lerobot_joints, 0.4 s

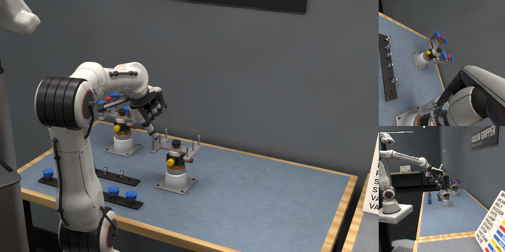R joints -37 -16 124 -12 31 -35, 477 296 202, 37 -14 -92, 50 86 7, 0, tips 21 52 176, 23 81 178, 9 63 92, -14 60 82, -30 58 74. Torso joints 405. Camera -455 -955 917, 60 69 -41, 76 -65 1
{"j1.pos": -37.0, "j2.pos": -16.4, "j3.pos": 123.6, "j4.pos": -11.7, "j5.pos": 31.1, "j6.pos": -35.2, "grip.pos": 0, "thumb_x.pos": 21.1, "thumb_y.pos": 51.7, "thumb_z.pos": 176.2, "index_x.pos": 22.6, "index_y.pos": 80.7, "index_z.pos": 178.0, "middle_x.pos": 9.4, "middle_y.pos": 63.3, "middle_z.pos": 91.8, "ring_x.pos": -14.1, "ring_y.pos": 59.9, "ring_z.pos": 81.7, "little_x.pos": -30.5, "little_y.pos": 58.4, "little_z.pos": 74.4, "t1.pos": 405.0}

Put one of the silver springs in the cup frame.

{"j1.pos": -36.9, "j2.pos": -16.2, "j3.pos": 124.5, "j4.pos": -11.5, "j5.pos": 29.7, "j6.pos": -34.6, "grip.pos": 0, "thumb_x.pos": 22.1, "thumb_y.pos": 57.7, "thumb_z.pos": 174.4, "index_x.pos": 23.4, "index_y.pos": 74.6, "index_z.pos": 176.1, "middle_x.pos": 9.3, "middle_y.pos": 63.0, "middle_z.pos": 92.1, "ring_x.pos": -14.3, "ring_y.pos": 60.2, "ring_z.pos": 81.3, "little_x.pos": -29.9, "little_y.pos": 58.4, "little_z.pos": 74.3, "t1.pos": 405.0}
